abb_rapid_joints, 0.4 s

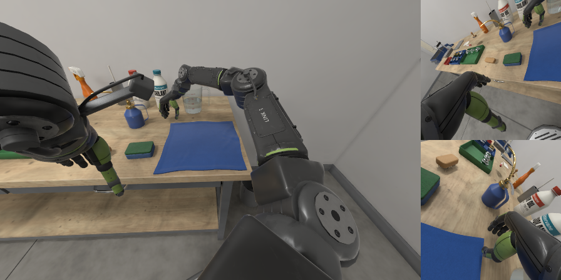R joints -66 137 50 50 141 -54 -40, 643 -383 48, 1 1 -100, 86 51 1, 40, tips 15 19 124, 21 74 125, 4 74 125, -12 75 122, -28 77 110. L joints 128 10 -87 110 -88 93 -79, 357 -55 165, 0 0 -100, -100 0 0, 96, tips 15 12 123, 21 -106 124, 4 -106 125, -13 -107 122, -28 -104 102. Torso joints 314. Head -47 39. Camera 81 -65 394, 53 -57 -63, -73 -68 0
T_ROB_R: MoveAbsJ [-65.7,136.7,50.2,49.7,141.2,-54.2,-40.5], vmax, fine, tool0;
T_ROB_R: g_MoveTo 40.0;
T_ROB_R: Set_thumb [14.7,19.3,124.3];
T_ROB_R: Set_index [21.0,74.3,125.3];
T_ROB_R: Set_middle [4.1,74.2,125.2];
T_ROB_R: Set_ring [-12.4,75.2,121.8];
T_ROB_R: Set_little [-27.6,77.5,109.5];
T_ROB_L: MoveAbsJ [128.3,9.7,-86.5,110.2,-87.6,93.0,-79.4], vmax, fine, tool0;
T_ROB_L: g_MoveTo 96.0;
T_ROB_L: Set_thumb [15.0,12.0,123.1];
T_ROB_L: Set_index [21.1,-105.6,124.2];
T_ROB_L: Set_middle [4.0,-106.2,125.3];
T_ROB_L: Set_ring [-12.6,-106.9,121.5];
T_ROB_L: Set_little [-28.2,-104.4,102.2];
Set_torso [314.5];
Set_head [-47.2,38.8];

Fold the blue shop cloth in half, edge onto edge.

T_ROB_R: MoveAbsJ [-65.7,135.1,48.1,55.1,141.0,-49.6,-39.4], vmax, fine, tool0;
T_ROB_R: g_MoveTo 39.8;
T_ROB_R: Set_thumb [14.5,19.5,124.3];
T_ROB_R: Set_index [21.0,73.8,125.4];
T_ROB_R: Set_middle [4.0,74.8,124.9];
T_ROB_R: Set_ring [-12.5,75.1,121.8];
T_ROB_R: Set_little [-27.5,77.3,109.5];
